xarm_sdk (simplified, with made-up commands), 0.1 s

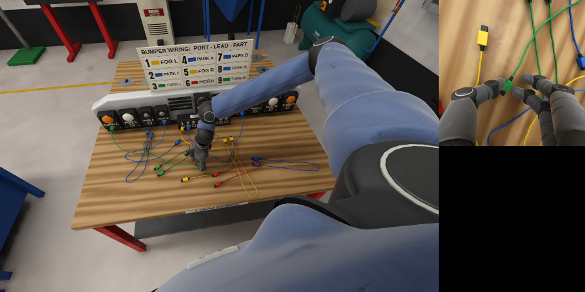R 648 -222 894, 18 14 -97, 98 -12 17, 22, tips 0 -24 176, 15 29 178, -15 12 175. Base. Head -30 53. Camera 121 -45 1752, 52 -30 -80, -51 -86 0
arm.set_servo_cartesian([647.6, -221.5, 893.6, 170.2, -9.0, 84.5])
arm.set_gripper_position(121)
arm.move_thumb(0.0, -23.9, 176.3)
arm.move_index(15.2, 28.6, 177.9)
arm.move_middle(-15.2, 12.0, 175.3)
base.move(0.0, 0.0, 0.0)
head.move(-30.5, 52.6)

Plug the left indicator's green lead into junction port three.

arm.set_servo_cartesian([659.5, -227.8, 899.2, 170.3, -9.0, 84.4])
arm.set_gripper_position(123)
arm.move_thumb(0.0, -23.9, 176.2)
arm.move_index(15.2, 28.3, 177.6)
arm.move_middle(-15.2, 13.0, 175.5)
base.move(0.0, 0.1, 0.0)
